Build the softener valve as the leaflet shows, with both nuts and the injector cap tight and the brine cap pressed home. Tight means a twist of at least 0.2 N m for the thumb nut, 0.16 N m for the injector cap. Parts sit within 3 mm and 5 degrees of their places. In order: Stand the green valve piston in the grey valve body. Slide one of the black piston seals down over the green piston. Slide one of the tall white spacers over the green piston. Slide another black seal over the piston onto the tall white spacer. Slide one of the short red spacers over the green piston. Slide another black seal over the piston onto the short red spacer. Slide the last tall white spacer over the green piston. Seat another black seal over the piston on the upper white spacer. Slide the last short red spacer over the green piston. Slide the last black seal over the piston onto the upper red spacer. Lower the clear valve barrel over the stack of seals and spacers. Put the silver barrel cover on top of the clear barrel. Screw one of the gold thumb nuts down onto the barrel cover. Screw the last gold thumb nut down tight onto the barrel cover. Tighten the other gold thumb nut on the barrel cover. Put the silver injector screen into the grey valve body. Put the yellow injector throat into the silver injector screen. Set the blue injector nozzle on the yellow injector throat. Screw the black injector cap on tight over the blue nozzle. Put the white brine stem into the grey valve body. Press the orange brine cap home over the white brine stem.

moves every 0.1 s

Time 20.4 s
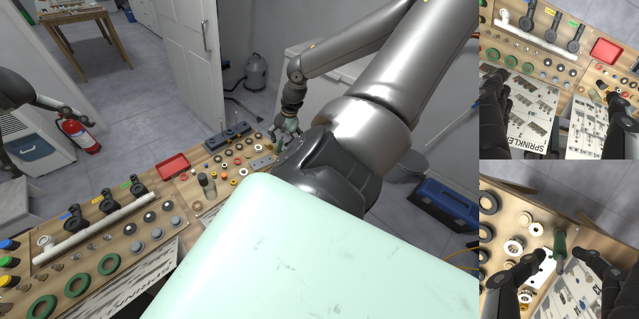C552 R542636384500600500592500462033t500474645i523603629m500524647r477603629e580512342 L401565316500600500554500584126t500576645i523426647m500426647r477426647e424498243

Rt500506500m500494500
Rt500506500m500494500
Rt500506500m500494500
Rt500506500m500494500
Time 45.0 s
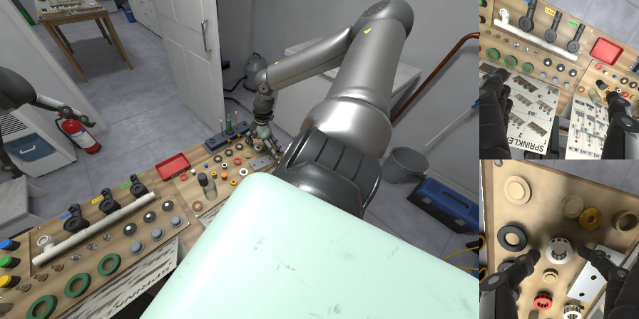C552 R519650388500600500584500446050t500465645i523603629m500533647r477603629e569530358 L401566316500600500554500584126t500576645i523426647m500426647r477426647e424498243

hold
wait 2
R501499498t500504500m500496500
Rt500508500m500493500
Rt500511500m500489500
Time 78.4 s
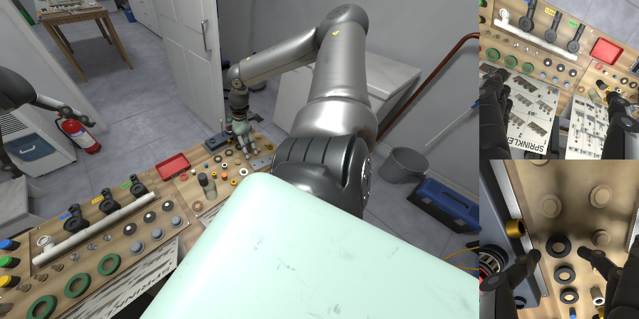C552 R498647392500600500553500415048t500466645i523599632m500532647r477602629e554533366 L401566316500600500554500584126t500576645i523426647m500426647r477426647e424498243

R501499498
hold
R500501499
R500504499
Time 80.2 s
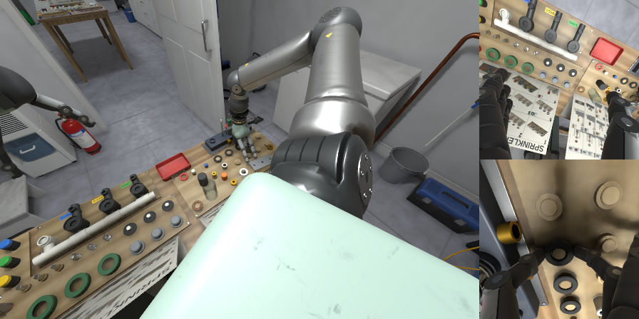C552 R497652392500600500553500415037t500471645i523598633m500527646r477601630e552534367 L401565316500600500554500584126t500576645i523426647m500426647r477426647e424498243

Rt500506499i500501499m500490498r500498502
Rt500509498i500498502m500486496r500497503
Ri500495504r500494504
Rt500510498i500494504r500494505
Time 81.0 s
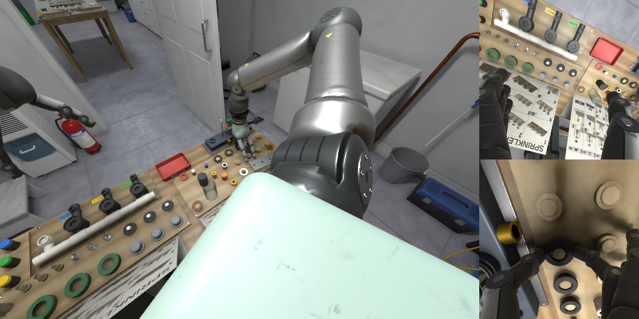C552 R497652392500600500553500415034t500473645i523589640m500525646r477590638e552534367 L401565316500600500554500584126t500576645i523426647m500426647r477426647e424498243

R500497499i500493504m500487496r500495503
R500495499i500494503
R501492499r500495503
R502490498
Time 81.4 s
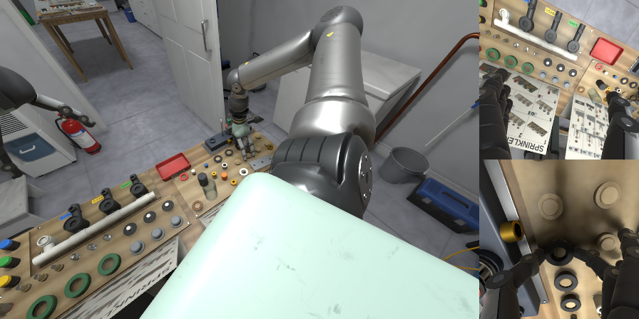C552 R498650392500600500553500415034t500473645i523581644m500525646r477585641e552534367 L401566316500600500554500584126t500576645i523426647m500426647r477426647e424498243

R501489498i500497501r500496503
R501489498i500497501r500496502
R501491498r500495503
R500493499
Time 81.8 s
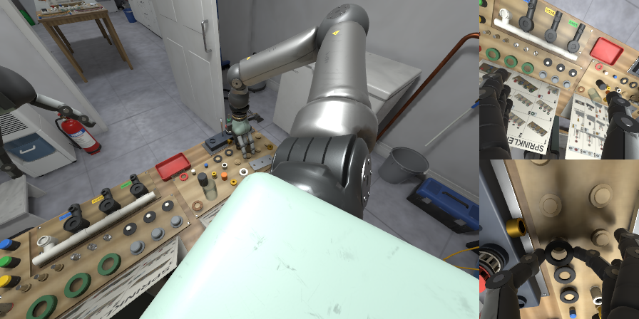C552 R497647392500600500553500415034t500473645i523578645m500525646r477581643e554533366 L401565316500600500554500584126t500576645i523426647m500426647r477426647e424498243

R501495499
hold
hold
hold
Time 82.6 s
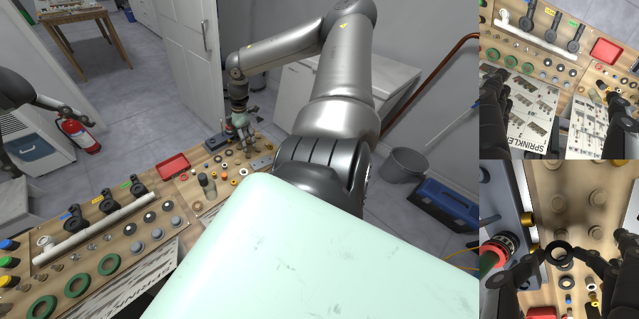C552 R497636394500600500560500420034t500473645i523578645m500525646r477578645e555529365 L401566316500600500554500584126t500576645i523426647m500426647r477426647e424498243

R498463502501490500500
R498463502500490500500
R497464503500490500500
R495467507500490500500
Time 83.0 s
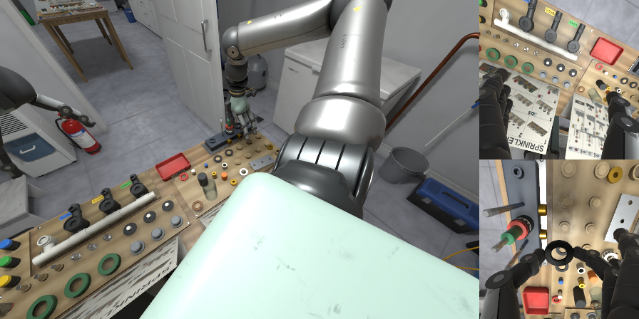C552 R496623395500600500570500429034t500473645i523578645m500525646r477578645e556521362 L401565316500600500554500584126t500576645i523426647m500426647r477426647e424498243

R489476516500490500500
R485487525500491499500
R483494529500491499500
R482498528500491500500
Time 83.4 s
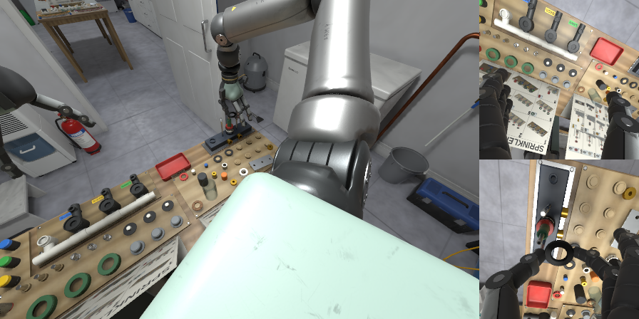C552 R490616405501600500580499440034t500473645i523578645m500525646r477578645e544514362 L401566316500600500554500584126t500576645i523426647m500426647r477426647e424498243

R486509520500493501500
R492520513501496501500
R498521505
R500515500
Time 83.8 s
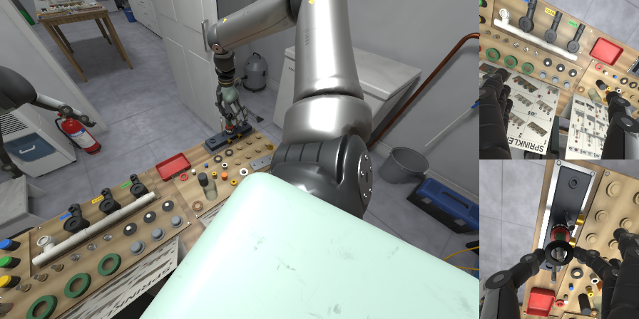C552 R485623412501600500584499446034t500473645i523578645m500525646r477578645e536517365 L401565316500600500554500584126t500576645i523426647m500426647r477426647e424498243

R500507498
R500501498500500500500
hold
R501498498
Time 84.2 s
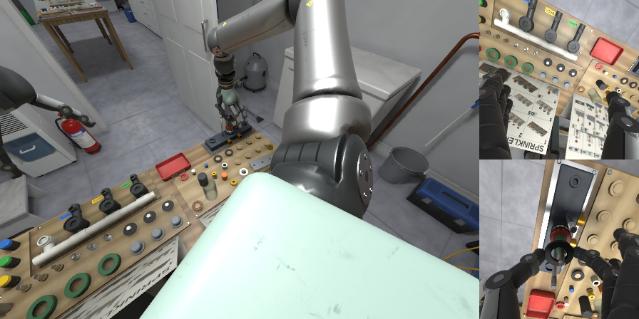C552 R485625412500600500584500446034t500473645i523578645m500525646r477578645e535518365 L401565316500600500554500584126t500576645i523426647m500426647r477426647e424498243

R501499498
R502502497
R503504497
R502508497
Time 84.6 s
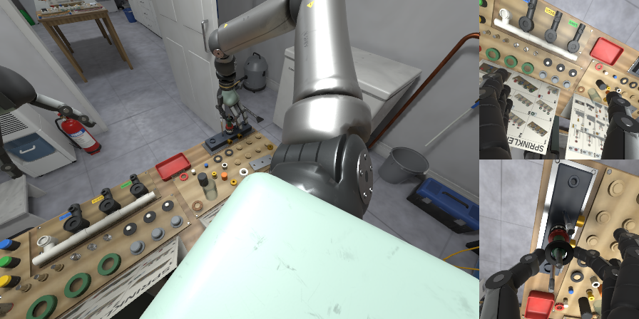C552 R486627412500600500584500446034t500473645i523578645m500525646r477578645e535518365 L401565316500600500554500584126t500576645i523426647m500426647r477426647e424498243

R501511497
R500511498
R501511498
R501511498
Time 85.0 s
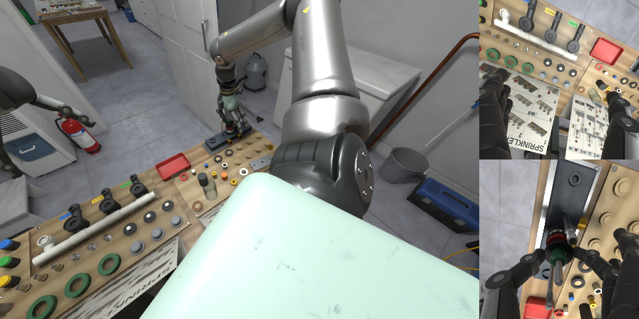C552 R486633411501600500584499446034t500473645i523578645m500525646r477578645e535521366 L401565316500600500554500584126t500576645i523426647m500426647r477426647e424498243

R501511499
R501508499
R501504499
hold
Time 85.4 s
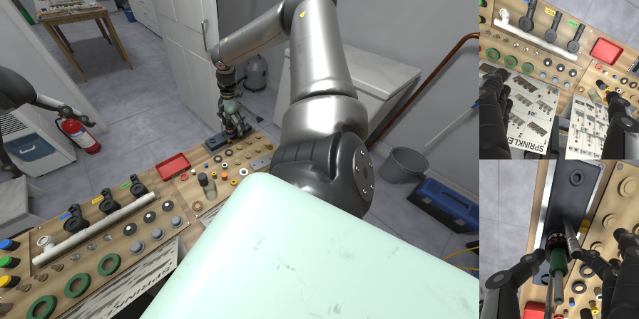C552 R486636411500600500584499446034t500473645i523578645m500525646r477578645e534523367 L401565316500600500554500584126t500576645i523426647m500426647r477426647e424498243

hold
R500499498
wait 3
Rt500504499m500493499
Rt500501500m500499500
Rt500499500m500501500
hold
Rt500499500m500501500
Rt500498500
Rt500494500i500502499m500505500r500502499
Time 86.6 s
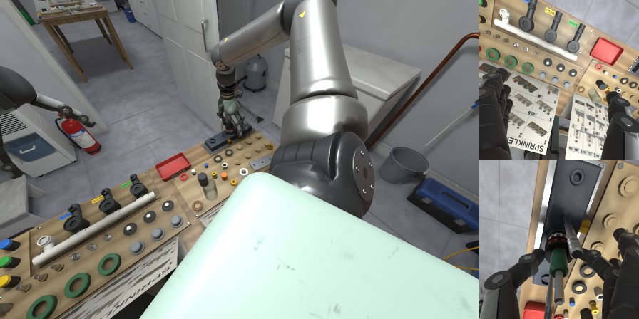C552 R486636411500600500584500446037t500472645i523578645m500527647r477578645e534523367 L401565316500600500554500584126t500576645i523426647m500426647r477426647e424498243

Rt500493500i500512494m500506500r500513493
Rt500495500i500517491m500505500r500518489
Rr500519488
Ri500513491r500513491
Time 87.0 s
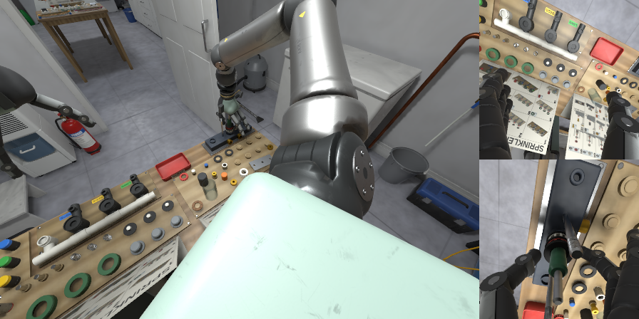C552 R486636411500600500584500446048t500466645i523593637m500532647r477593637e534523367 L401565316500600500554500584126t500576645i523426647m500426647r477426647e424498243

Rr500508493
R501494499i500506495r500504496
R501486499i500504496
R501478499i500503497r500504496
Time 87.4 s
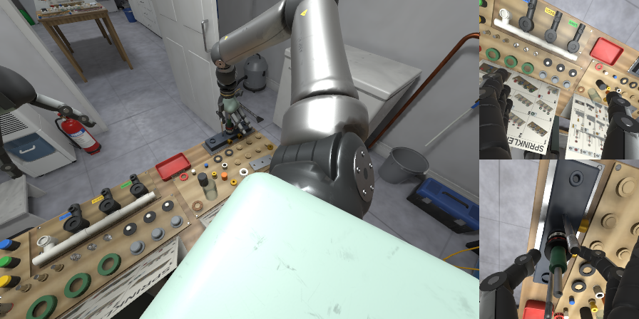C552 R486634411500600500584500446049t500466645i523600631m500532647r477598633e534521367 L401565316500600500554500584126t500576645i523426647m500426647r477426647e424498243

R500471498r500504496e504491496
R500467498
R501466498i500503498
R501471499
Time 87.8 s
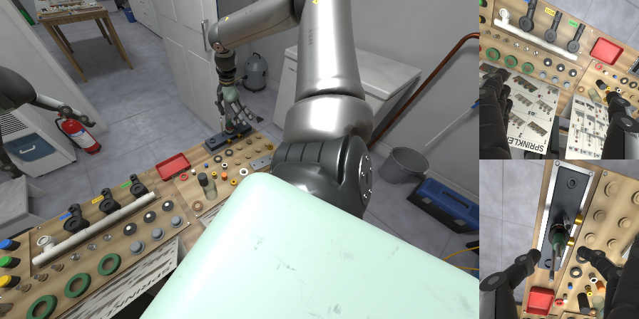C552 R486620412500600500584500446049t500466645i523599632m500532647r477598633e537516364 L401565316500600500554500584126t500576645i523426647m500426647r477426647e424498243

R501480499i500504496r500504496
R501488499i500502498
hold
R500497499
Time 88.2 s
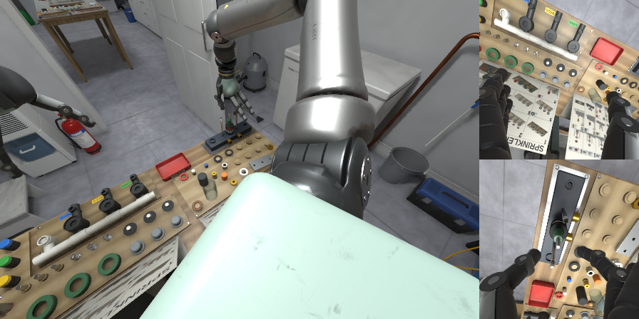C552 R486615412500600500584500446049t500466645i523602629m500532647r477598633e538514363 L401565316500600500554500584126t500576645i523426647m500426647r477426647e424498243

Rr500504496
hold
R502499494500497500500t500502500m500497500r500505496
R505500487500493500500t500505499i500497502m500492498r500503497
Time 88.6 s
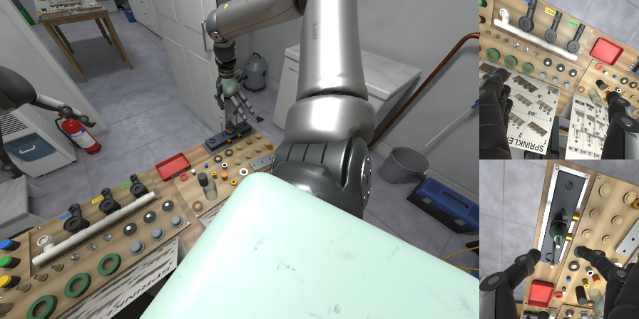C552 R486615412500600500584500446049t500466645i523602629m500532647r477597634e538513363 L401565316500600500554500584126t500576645i523426647m500426647r477426647e424498243

R507500479500489500500t500502500i500501500m500498500r500505496
R508500473500485500500m500501500
R509500470500483500500
R510500469500483500500t500499500
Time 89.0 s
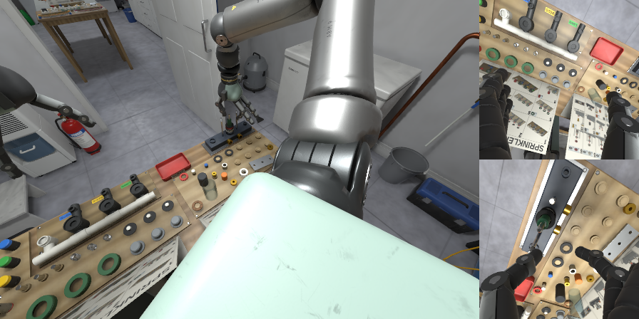C552 R489615401500600500594500466044t500468645i523602629m500530646r477601631e546512361 L401565316500600500554500584126t500576645i523426647m500426647r477426647e424498243

R510500469500483500500r500502498
R509500469500483500500
R509502469500483500500
R508505470500482500500r500503498
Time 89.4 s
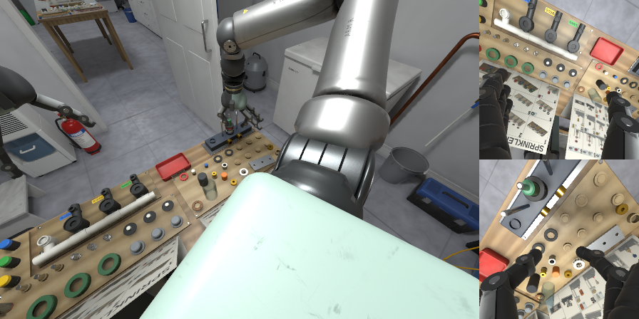C552 R493616388500600500600500492045t500467645i523603629m500531646r477600631e555512358 L401565316500600500554500584126t500576645i523426647m500426647r477426647e424498243

R508509470500482500500
R508512469500483500500r500502498
R508515469499483500500
R509517469499483500500
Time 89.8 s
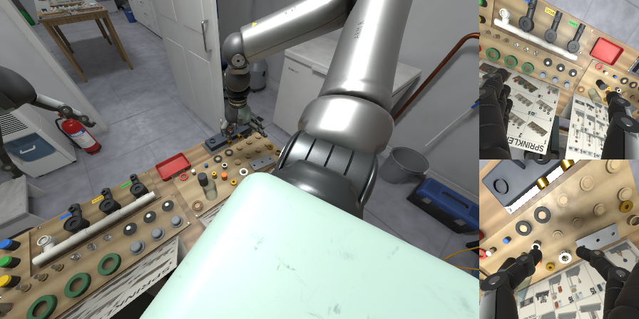C552 R497622375500600500598500519046t500467645i523603629m500531646r477603629e560513356 L401565316500600500554500584126t500576645i523426647m500426647r477426647e424498243

R509517470500483500500
R508517470500483500500
R507517471500483500500
R507518472500483500500
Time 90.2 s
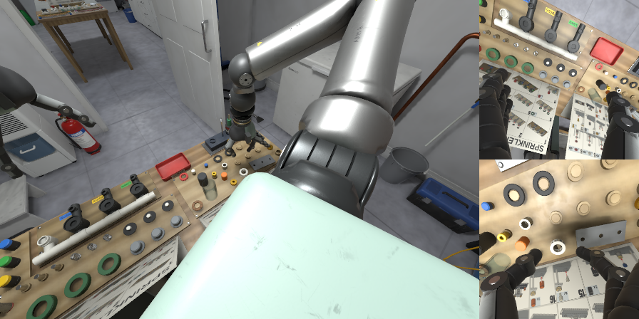C552 R500630363500600500590500543046t500467645i523603629m500531646r477603629e562516357 L401565316500600500554500584126t500576645i523426647m500426647r477426647e424498243

R506521476500485500500
R505527482500490500500
R503529489500495500500
R501523495
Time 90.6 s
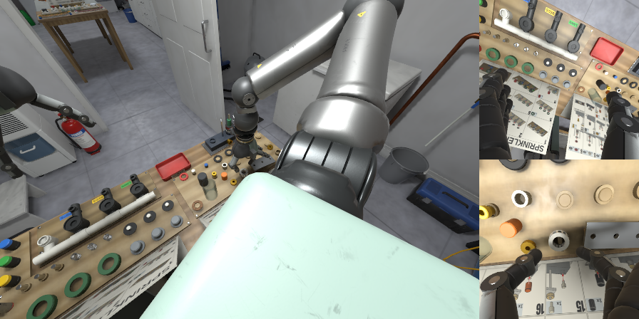C552 R502640355500600500582500557046t500467645i523603629m500531646r477603629e561524361 L401565316500600500554500584126t500576645i523426647m500426647r477426647e424498244

R500513498
hold
R501500498
hold
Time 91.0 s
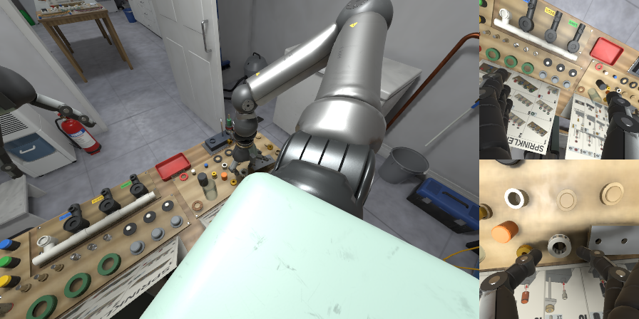C552 R502645355500600500582500558046t500467645i523603629m500531646r477603629e561528362 L401565316500600500554500584126t500576645i523426647m500426647r477426647e424498243

hold
R500501500
R500504500
R501507499
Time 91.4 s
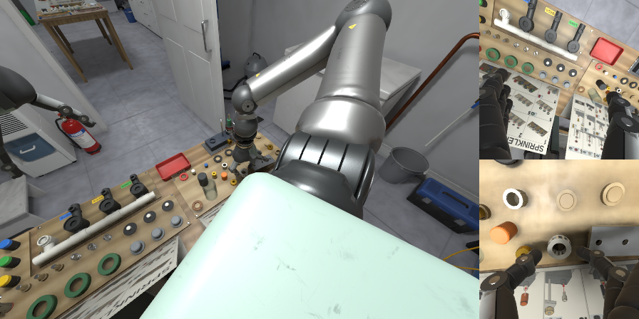C552 R502646355500600500582500558046t500467645i523603629m500531646r477603629e561529362 L401565316500600500554500584126t500576645i523426647m500426647r477426647e424498243

R501508498
R501506498
R500503499
R500501499
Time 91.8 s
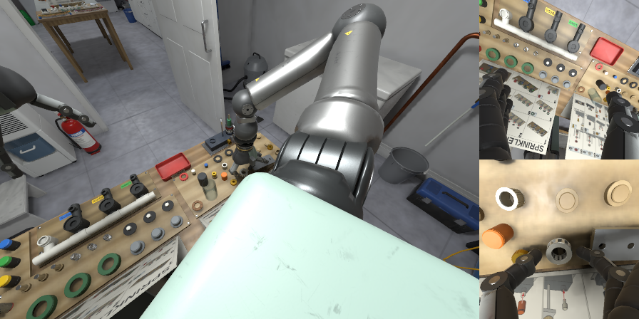C552 R502649355500600500582500557046t500467645i523603629m500531646r477603629e561533363 L401566316500600500554500584126t500576645i523426647m500426647r477426647e424498243

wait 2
Rt500501500m500499500
R501500498t500505500m500495500
Rt500508500m500492500
Rt500502500m500498500
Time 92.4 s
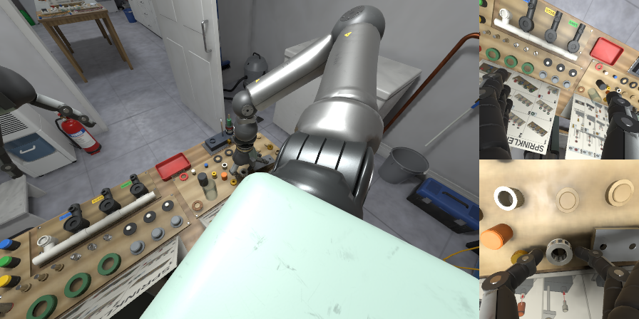C552 R502650355500600500582500558039t500470645i523603629m500527646r477603629e561533363 L401565316500600500554500584126t500576645i523426647m500426647r477426647e424498243

R500499499t500505499i500497503m500493499r500497503
Rt500502500i500500501m500499500r500499500
Rt500505500m500496500
Rt500501500m500499500
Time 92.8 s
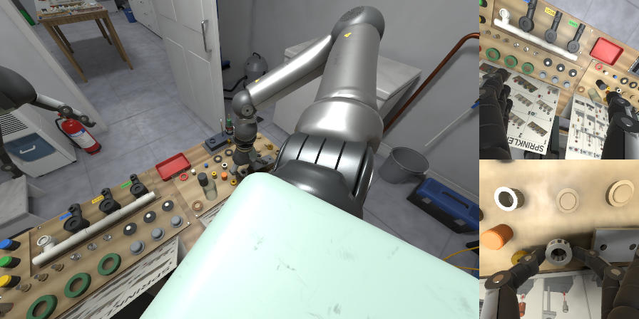C552 R502650355500600500582500558033t500473645i523602630m500524646r477601630e561533363 L401565316500600500554500584126t500576645i523426647m500426647r477426647e424498243

Rt500503499i500499501m500493498r500501499
R501498499t500506498i500496503m500488496r500499501
R501496499i500493506r500496503
R500493499t500507498i500493506m500489497r500494504
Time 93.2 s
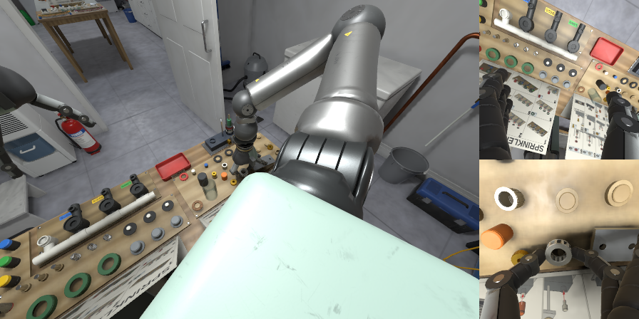C552 R502650355500600500582500558031t500474645i523599632m500523646r477597634e561532363 L401566316500600500554500584126t500576645i523426647m500426647r477426647e424498243

R500490499i500494505r500494505
R501488499i500494504r500493504
R502487499i500495503r500493504
R502488498
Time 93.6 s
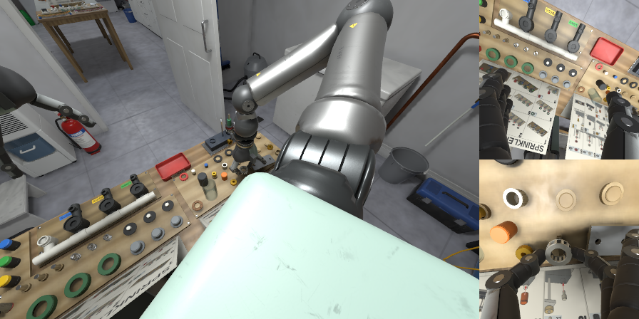C552 R502645355500600500582500558030t500474644i523589640m500522646r477588640e561527362 L401566316500600500554500584126t500576645i523426647m500426647r477426647e424498243

R501491498r500493504
R500493499i500503498r500493504
R500496499
hold
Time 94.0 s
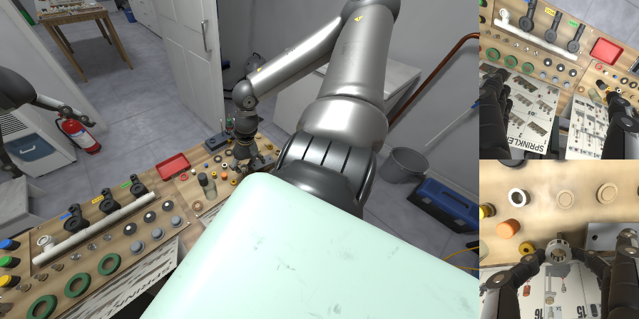C552 R502642355500600500582500557030t500474644i523585643m500522646r477581644e561525361 L401565316500600500554500584126t500576645i523426647m500426647r477426647e424498243

hold
R499494505500504500500
R497488513500509500500
R497482519500514500500
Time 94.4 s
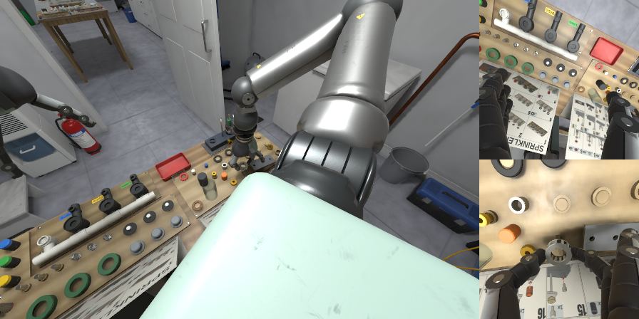C552 R502641357500600500584500554030t500474644i523586642m500522646r477580645e561523360 L401566316500600500554500584126t500576645i523426647m500426647r477426647e424498243

R497479521500517500500
R495478523500518500500
R494478524500518500500
R495478523500518500500
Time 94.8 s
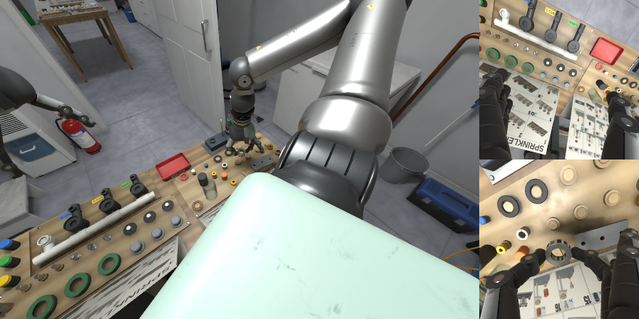C552 R499631368500600500596500528030t500474644i523586642m500522646r477580645e562519358 L401565316500600500554500584126t500576645i523426647m500426647r477426647e424498243

R494478523501518500500
R495477523501517499500
R496477523500517500500
R495478523500518500500
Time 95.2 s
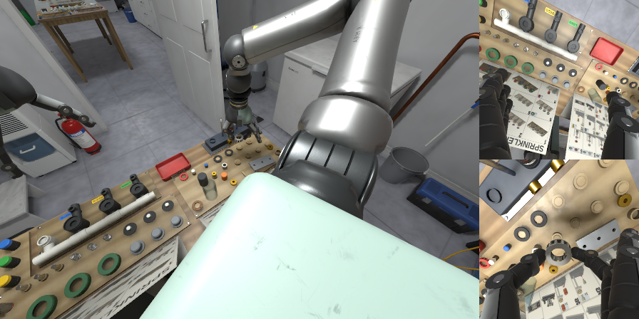C552 R497621379500600500600500501030t500474644i523586642m500522646r477580645e560516357 L401566316500600500554500584126t500576645i523426647m500426647r477426647e424498243

R495480525500518500500
R493484528500517500500
R490488531501516500500
R488493533501516500500
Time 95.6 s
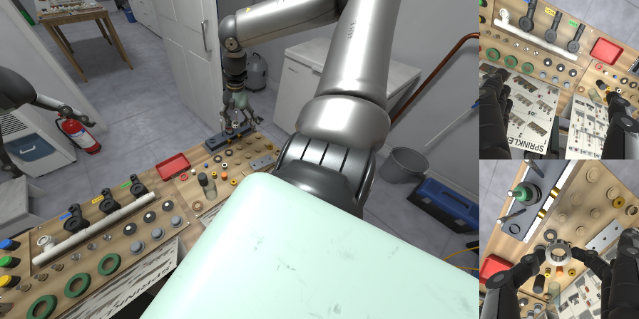C552 R493614392500600500597500474030t500474644i523586642m500522646r477580645e554513359 L401565316500600500554500584126t500576645i523426647m500426647r477426647e424498243

R487496533500516500500
R487497533500516500500
R487499532501515500500
R490510525501511500500
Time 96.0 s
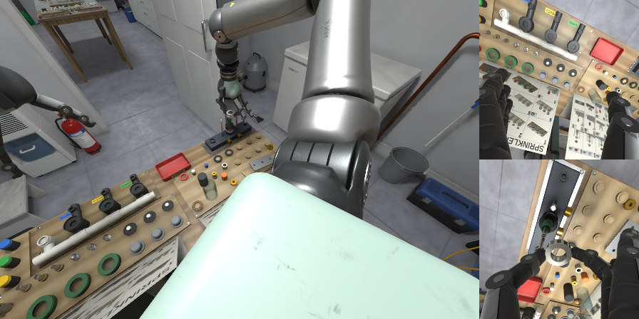C552 R488614407501600499588499452030t500474644i523586642m500522646r477580645e542513362 L401566316500600500554500584126t500576645i523426647m500426647r477426647e424498243

R494521516501507501500
R498522508501504501500
R500516502
R500507498
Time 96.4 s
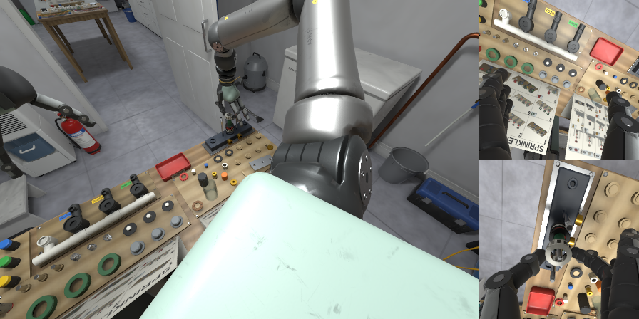C552 R486623412500600500584500446030t500474644i523586642m500522646r477580645e537517365 L401565316500600500554500584126t500576645i523426647m500426647r477426647e424498243

hold
hold
R501499498
hold
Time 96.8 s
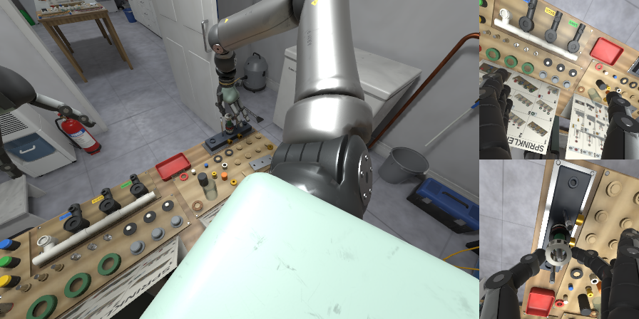C552 R486623412500600500584500446030t500474644i523586642m500522646r477580645e537518365 L401565316500600500554500584126t500576645i523426647m500426647r477426647e424498243

hold
R502501499
R502503499
R502506499
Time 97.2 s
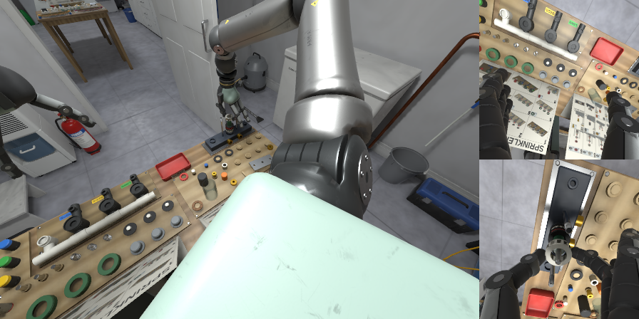C552 R486624412500600500584500446030t500474644i523586642m500522646r477580645e537518365 L401565316500600500554500584126t500576645i523426647m500426647r477426647e424498243

R501508499
R500509499
R500509499
R501509498
